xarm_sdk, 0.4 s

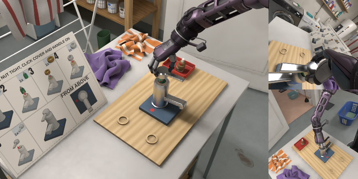R 428 -482 1048, 0 0 -100, 91 41 0, 36, tips 13 15 104, 20 63 105, 5 64 105, -8 35 47, -18 35 43. Base. Camera 427 247 1683, 9 -70 -71, -99 -14 1
arm.set_servo_cartesian([427.9, -481.7, 1048.1, -179.8, 0.0, 114.4])
arm.set_gripper_position(384)
arm.move_thumb(12.6, 14.7, 104.4)
arm.move_index(20.2, 63.4, 105.1)
arm.move_middle(4.9, 64.0, 105.0)
arm.move_ring(-8.1, 35.5, 47.2)
arm.move_little(-18.5, 35.5, 42.8)
base.move(0.0, 0.0, 0.0)

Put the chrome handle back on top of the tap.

arm.set_servo_cartesian([426.9, -481.3, 1041.6, -179.6, -1.1, 114.4])
arm.set_gripper_position(229)
arm.move_thumb(14.6, 40.7, 97.4)
arm.move_index(18.3, 49.8, 102.0)
arm.move_middle(4.9, 50.7, 100.9)
arm.move_ring(-8.1, 35.6, 47.2)
arm.move_little(-18.1, 35.1, 43.0)
base.move(-0.1, 0.2, 0.0)
